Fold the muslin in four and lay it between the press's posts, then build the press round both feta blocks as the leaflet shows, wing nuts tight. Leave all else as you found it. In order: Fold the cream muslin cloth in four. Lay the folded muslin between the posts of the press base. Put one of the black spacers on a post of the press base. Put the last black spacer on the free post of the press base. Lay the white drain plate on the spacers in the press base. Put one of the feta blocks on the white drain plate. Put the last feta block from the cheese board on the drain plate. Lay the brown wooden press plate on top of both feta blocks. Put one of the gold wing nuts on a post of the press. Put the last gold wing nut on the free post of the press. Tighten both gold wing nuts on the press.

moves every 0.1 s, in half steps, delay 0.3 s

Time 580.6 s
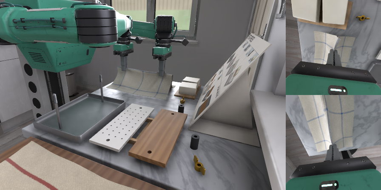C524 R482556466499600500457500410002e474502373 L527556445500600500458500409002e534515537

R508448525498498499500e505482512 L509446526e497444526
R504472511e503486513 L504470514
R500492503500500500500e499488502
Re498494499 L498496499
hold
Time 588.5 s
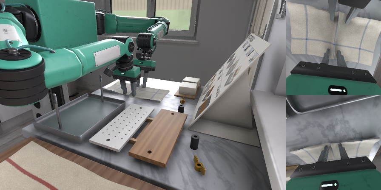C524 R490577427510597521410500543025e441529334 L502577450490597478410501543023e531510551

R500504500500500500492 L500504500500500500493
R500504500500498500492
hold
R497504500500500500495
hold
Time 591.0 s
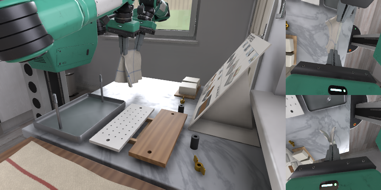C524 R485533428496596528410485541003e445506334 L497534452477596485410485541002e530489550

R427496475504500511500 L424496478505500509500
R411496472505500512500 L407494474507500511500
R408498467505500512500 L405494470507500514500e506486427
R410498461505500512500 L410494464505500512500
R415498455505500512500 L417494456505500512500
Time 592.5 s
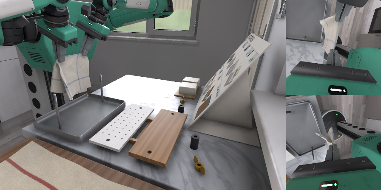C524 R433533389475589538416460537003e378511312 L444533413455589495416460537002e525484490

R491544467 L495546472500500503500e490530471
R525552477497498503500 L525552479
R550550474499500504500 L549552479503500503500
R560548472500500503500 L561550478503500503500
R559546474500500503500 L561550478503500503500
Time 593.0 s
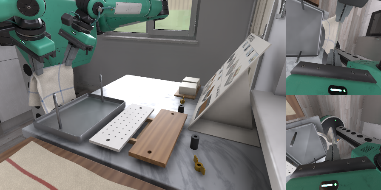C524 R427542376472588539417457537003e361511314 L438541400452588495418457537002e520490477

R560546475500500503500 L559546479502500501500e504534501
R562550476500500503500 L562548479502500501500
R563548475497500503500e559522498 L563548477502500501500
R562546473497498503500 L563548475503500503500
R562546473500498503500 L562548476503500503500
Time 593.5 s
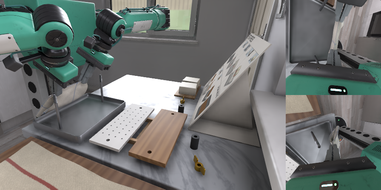C524 R444555368469586541419453536003e375518313 L455555392449586497419453536002e523501478

R560546475500500503500 L561548478502500501500
R552540478497502503500 L552542481499502502500e493530489
R540530487497502503521 L540534487499502502522e493518489
R524516494 L524520494501500498500e493512489
R508506499498498499500 Le495508491
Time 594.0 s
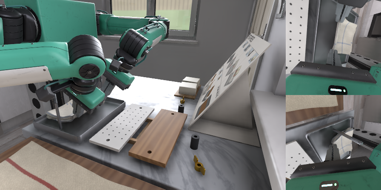C524 R460568361465584542421450536003e389524314 L471567385446584498421450536002e522512477

hold
R502498504
hold
hold
L499498502
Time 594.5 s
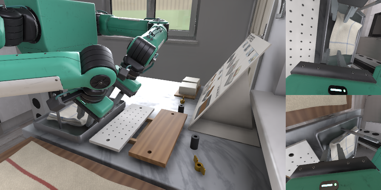C524 R463570360465584541421450535024e392525314 L474570384446584499421450536024e521513476

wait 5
R499498504 L499498504
hold
L499498504
hold
hold
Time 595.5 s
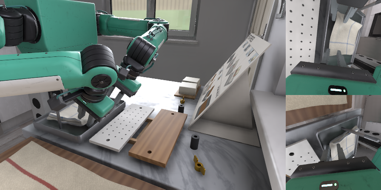C524 R463570360465584541421450535024e392525314 L474570384446584499421450536024e521513476

R513472490 L520474504
R533448476500500497500 L545450506503502497500
R565448469499502489500 L579450514509508484500e498452496
R595460468500502482516 L607466522514516470516e490440484
R611482473499502476500 L620486528519522461500e482444472
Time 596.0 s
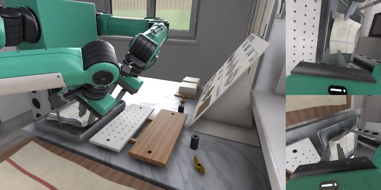C524 R466565357466585541421451536024e395524314 L479565385447585500421451536024e522510477

R620500481499502473500 L625504532522526456500e477454468
R621504484499504470500 L628512532521528453500e476464469
R622502482500504469500 L632514533521528450500e478476471
R626504481500504469500 L633510528520528449500e477476475
R628504482499504470500 L628506524517526449500
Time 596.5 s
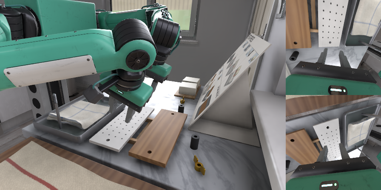C524 R497561350486590542413469538040e412524318 L512562392482596523415473546040e518496472

R628504482497504469500 L607502522515522458500
R620504481499504470500 L577504517510516469500
R592512483499502476500 L542502509504510483500
R559518489499502483500
R527512496
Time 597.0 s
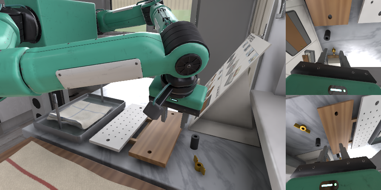C524 R532562344512589543409493540040e433525327 L543564398526589537421498561040e515492468

R507502501 L497498503
hold
hold
R497516503500500497500
R497534503
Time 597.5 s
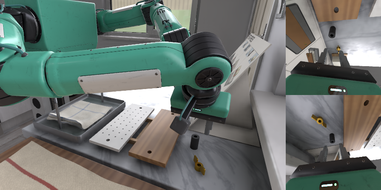C524 R540565342519588543409499541040e437526330 L544565398529589536422499563040e515492468

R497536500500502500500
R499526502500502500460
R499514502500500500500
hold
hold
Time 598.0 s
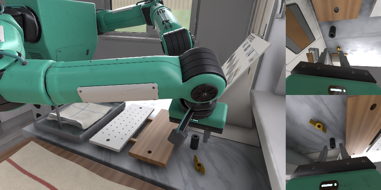C524 R540572342520588543409500542028e436529330 L544565398529589537422499563040e515492468

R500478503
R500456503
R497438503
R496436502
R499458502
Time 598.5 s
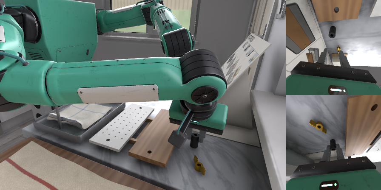C524 R540568342520588543409500541019e436527330 L544565398529589537422499563040e515492468

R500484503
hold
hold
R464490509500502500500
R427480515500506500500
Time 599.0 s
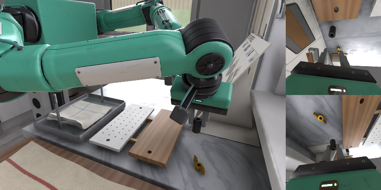C524 R540560342520588543409500541019e437524330 L544565398529589537422499563040e515492468

R399470514500508500500
R384466520500508500500
R378462520501508498500e384490458
R377462522503508500500e385484466
R377464522502510501500e386480474
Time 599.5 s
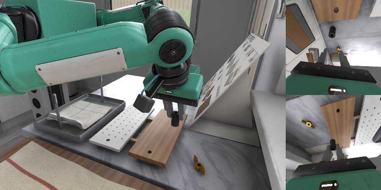C524 R520554345523588541411501547019e416525319 L544565398529588537422499563040e515492468

R379466523502510501500
R379462523502508501500
R377460522502508501500
R375464521502508501500
R373468521502508501500
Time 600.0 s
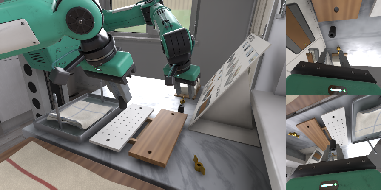C524 R487545350527588539416501554019e383519313 L544565398529589537422499563040e515492468

R371466523502510501500
R380466522502510501500
R414492519
R450520513502502501500
R479520506
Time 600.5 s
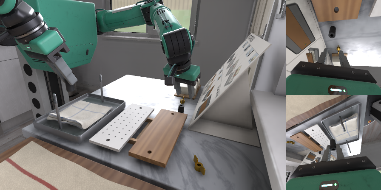C524 R453536355531588537422501562019e346506319 L544565398529589537422499563040e515492468

hold
hold
hold
R497502503
R496508505
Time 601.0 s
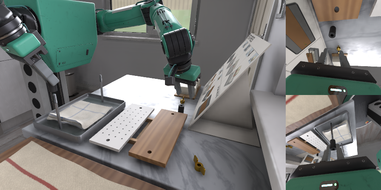C524 R446539356530588538422500563019e338503322 L544565398529589537422499563040e515492468

R496508505
R497506503
R499508502
R499508502
R499508502
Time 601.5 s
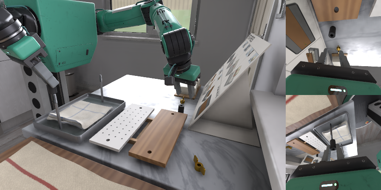C524 R446541357530588537422500563019e338503323 L544565398529589536422499563040e515492468

hold
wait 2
R502508501
hold
R503508503
hold
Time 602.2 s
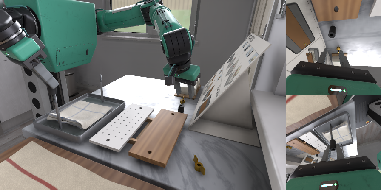C524 R446542357531587538422500563019e337502323 L544565398529589536422499563040e515492467

R500510503
hold
hold
R503510503
R507510504
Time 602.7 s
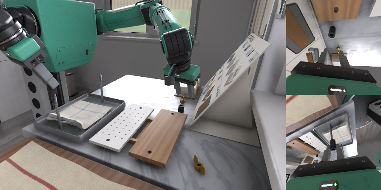C524 R446542357531587538422500563019e337502323 L544565398529589536422499563040e515492467

R506510505
R502510507
R496500507
R492496506
R495496503
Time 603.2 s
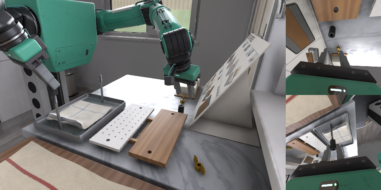C524 R446543357530588537422500563019e338503322 L544565398529589537422499563040e515492467

R494496500500500500500
R496496499
R498496499
R500498500
R502498501
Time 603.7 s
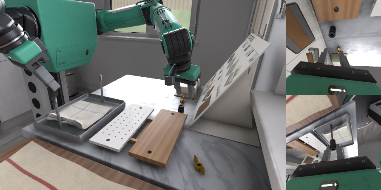C524 R446543357531588537423501563019e337502323 L544565398529589536422499563040e515492468

R500498503
R498498506
hold
hold
R499522504
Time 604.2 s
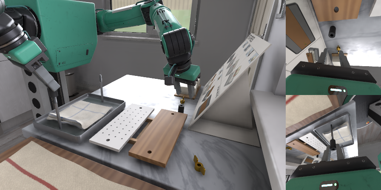C524 R446543356531588537422500563019e337503323 L544565398529589537422499563040e515492468

R498548506
R499562504
R499566504
R500566503
R502564504
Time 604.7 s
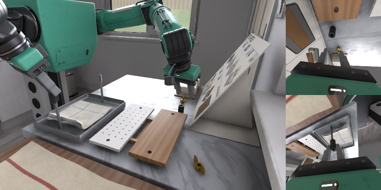C524 R446550357531588537422501563019e337502323 L544565398529589537422499563040e515492468

R500556503
R500544503500502500514
R500524503
R499506502500500500500
hold
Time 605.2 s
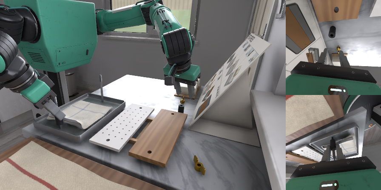C524 R446568357531588537423500563019e339504322 L544565398529589536422499563040e515492468

hold
hold
R493470484497498500500 L487492476
R488442461495496503540 L474490450
R501436430487492510540 L471498447500500497500
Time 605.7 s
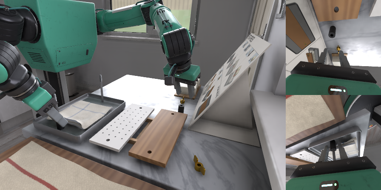C524 R446570357530588537423500563033e339504322 L544565398529589536422499563040e515492468

R525444408479486516540 L478508461e460520451
R555452403472482518534 L491508479
R578462414468480520500e632554454
R599476447466480521500
R612486479466480519500
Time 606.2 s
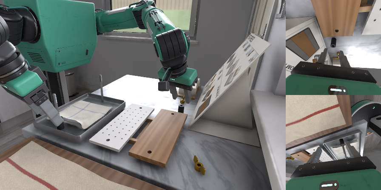C524 R451555337518595526417501555099e348509318 L539565386530588537422500563040e506496456

R596496497472484515500
R573498504478490510500
R539498504486494504500
hold
hold
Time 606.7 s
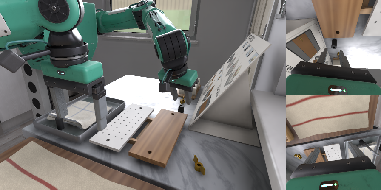C524 R476552329500600502409500541099e386518313 L539565386530588536422500563040e506496456

hold
R502498504500500500500
hold
L499508504
L499524504
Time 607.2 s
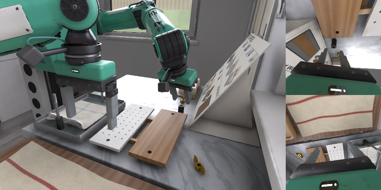C524 R478552329500600500408500540099e389518313 L539565387530588537422500563040e506496456

L499534502500502500500
L500532500502502501500
L499520502500500500460
L497508503
hold
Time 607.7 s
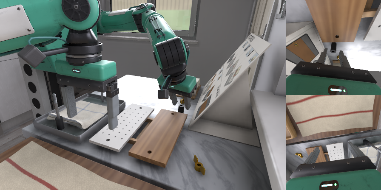C524 R478552329500600500408500540099e389518313 L539572386530588537423499563040e506500455

hold
hold
R499498502
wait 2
L500476503
L500454503
L499440504e496468499
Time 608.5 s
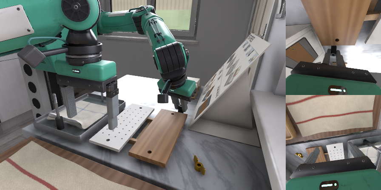C524 R478552329500600500408500540099e389518313 L539573386530588537423500563019e506501455

L499440504
L499460504
hold
L499498502
L499498502
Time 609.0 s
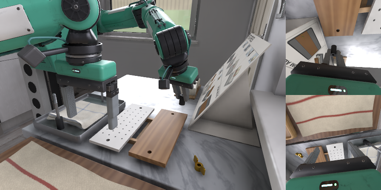C524 R478552329500600500408500540099e389518313 L540560386530588536423500563019e506493457

L493496505
L467488511
L437478515
L411466522e504458517
L392460526e500452516
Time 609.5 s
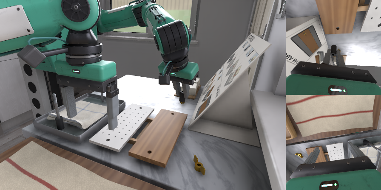C524 R478552329500600500408500540099e389518313 L538560387530588537422500563019e507492458

L386458527e495458509
L387458525e490466502
L390456525e486466498
L389456527e483466496
L387456528e480468493
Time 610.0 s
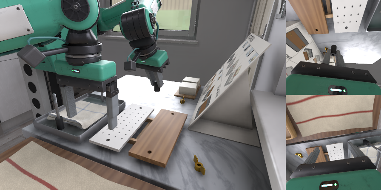C524 R478552329500600500408500540099e389518313 L512550392531588536423501564019e507479463

L389458530e476472491
L387460528e472474487
L392468526e469478481
L421494520
L457520511
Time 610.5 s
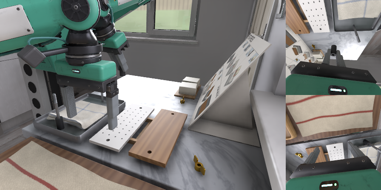C524 R478552329500600500408500540099e389518313 L481539399530588536423501563019e501469461

L482520506
L495506503
hold
hold
L499504504
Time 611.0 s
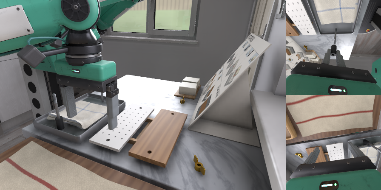C524 R478552329500600500408500540099e389518313 L467540402530588537422500563019e498469458

L500508503
L500508503
L499508504
L499510504
L499510504
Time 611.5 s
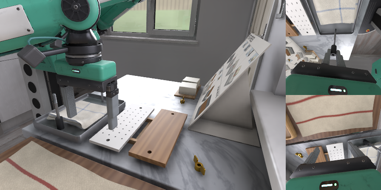C524 R478552329500600500408500540099e389518313 L467541402530588537423500563019e499470458

hold
hold
hold
L499524502
L499550502
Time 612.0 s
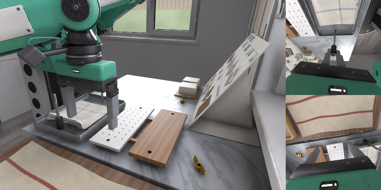C524 R478552329500600500408500540099e389518313 L467543402530588537423500563019e499471458

L497560503e499530483
L496564502e496528483
L497566503
L497566503
L497556503
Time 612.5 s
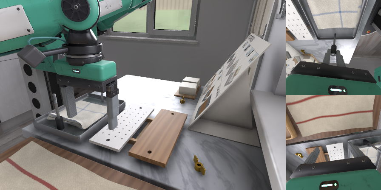C524 R478552329500600500408500540099e389518313 L466554402530588537422500563019e499477455

L497542503500500500515
L497524503500500500514
hold
L500498503
hold
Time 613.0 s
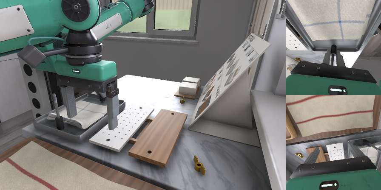C524 R478552329500600500408500540099e389518313 L466569402530588537423500563034e499485452

hold
hold
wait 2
R511508530 L497468497497498500540
R525518560 L498442499496498502540
R536526585 L524440533493494505540e534460547
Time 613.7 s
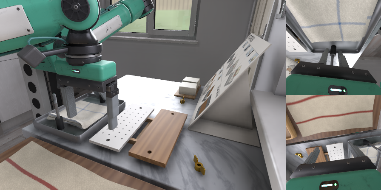C524 R478552329500600500408500540099e389518313 L466570402530588537423500563033e499485452

R541532600 L551452569491492508533e565458584
R548532608 L566462587488490508500e579466608
R546532601 L567470591488490508500e575478616
R532534574 L567472591488490508500e567484622
R518532547 L572474589489490509500e559490628
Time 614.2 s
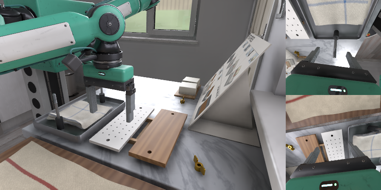C524 R488560352500600499408500540099e405524316 L475556414524592531419501558091e511475470

R508518525 L582480579489490509500e551498632
L595486567488488508500
R499498502 L605492549486488507500
L612502529486488507500
L616510508486490507500e517532567
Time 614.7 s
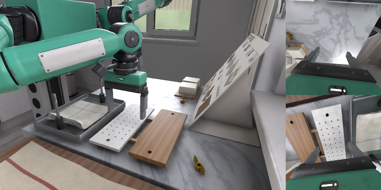C524 R493567364500600500408500540099e413528319 L498551436513597522413501550091e527473506

L613516496488490505500e512532542
L613518490488490505500e511536527
L615520487488490505500e510538516
L615520487486490504500e509538508
L610522488486490504500e508538499
